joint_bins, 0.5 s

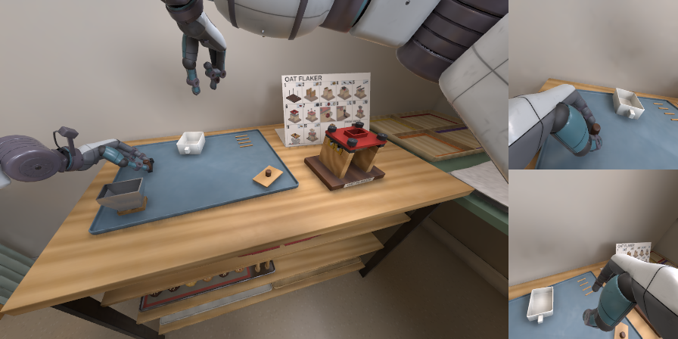R joints 146 19 -84 94 70 -104 115, 793 71 290, 17 20 -96, 76 -64 0, 26, tips 21 26 153, 22 90 155, 9 54 93. L joints 122 77 -92 111 73 -29 76, 786 329 46, 22 -67 -71, -95 -30 0, 13, tips 21 -35 154, 23 -83 155, 9 -54 93. Torso joints 280. Camera 263 -9 401, 78 -8 -62, -11 -99 0

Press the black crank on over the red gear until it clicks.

128 128 128 128 128 128 128 56 128 128 128 128 128 128 128 128 128 128 128 128 128 128 128 128 12 128 124 127 128 132 128 128 128 128 128
